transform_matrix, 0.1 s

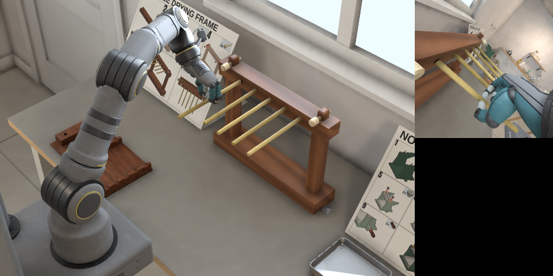R 497 60 255, 1 -10 -99, -7 -99 10, 1, tips 14 28 90, 16 46 92, 5 37 54. Base. Camera -356 -891 1280, 49 56 -67, 74 -67 -2
matrix: 0.997 -0.072 0.007 0.497 -0.071 -0.992 -0.102 0.060 0.014 0.101 -0.995 0.255; gripper: 0.001; thumb: 0.014 0.028 0.090; index: 0.016 0.046 0.092; middle: 0.005 0.037 0.054
base: 0.000 0.000 0.000

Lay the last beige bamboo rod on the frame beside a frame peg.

matrix: 0.997 -0.072 0.007 0.500 -0.071 -0.992 -0.102 0.059 0.014 0.101 -0.995 0.253; gripper: 0.000; thumb: 0.014 0.032 0.088; index: 0.016 0.043 0.090
